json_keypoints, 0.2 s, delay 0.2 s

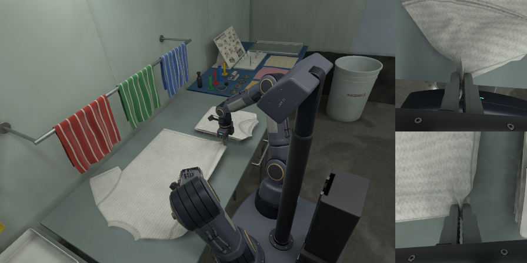R 421 -342 881, -1 0 -100, 13 -99 -1, 4. L 272 118 912, 0 0 -100, 13 -99 0, 4. Base. Camera -131 515 1772, 52 -59 -61, -80 -59 -11
{"right": {"points": [421.9, -342.8, 1001.2, 419.8, -330.6, 881.2, 422.8, -354.0, 881.1]}, "left": {"points": [272.1, 118.0, 1032.3, 273.6, 106.3, 912.3, 270.6, 130.2, 912.3]}, "base": [0.0, 0.0, 0.000]}

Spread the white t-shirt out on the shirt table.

{"right": {"points": [412.9, -344.5, 990.5, 410.9, -333.5, 870.5, 413.6, -354.4, 870.4]}, "left": {"points": [252.1, 116.8, 1006.0, 253.2, 107.0, 886.0, 250.7, 126.8, 886.0]}}
